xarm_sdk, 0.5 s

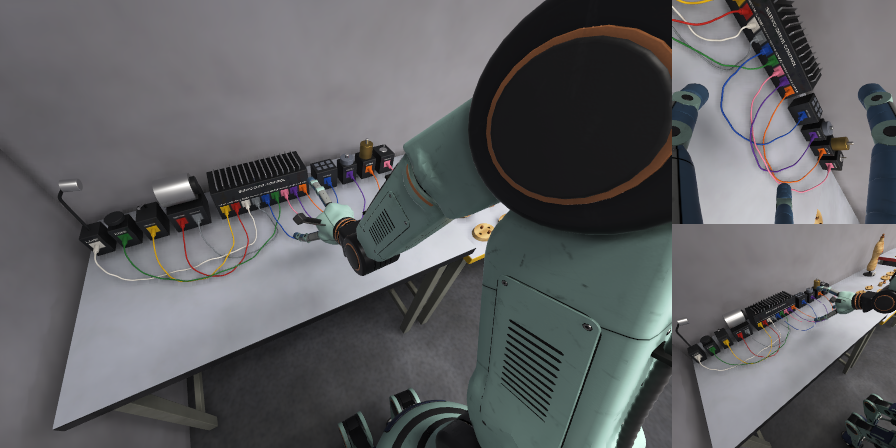R 496 50 205, 89 9 -45, 31 -84 45, 142, tips 0 -82 146, 71 41 147, -71 41 147. Base. Camera 47 181 681, 62 -24 -75, -37 -93 0
arm.set_servo_cartesian([496.4, 50.2, 204.8, 135.2, -50.7, 57.8])
arm.set_gripper_position(850)
arm.move_thumb(0.0, -82.3, 146.2)
arm.move_index(70.9, 40.7, 147.1)
arm.move_middle(-70.6, 40.9, 146.9)
base.move(0.0, 0.0, 0.0)

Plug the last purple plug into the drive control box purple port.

finish()
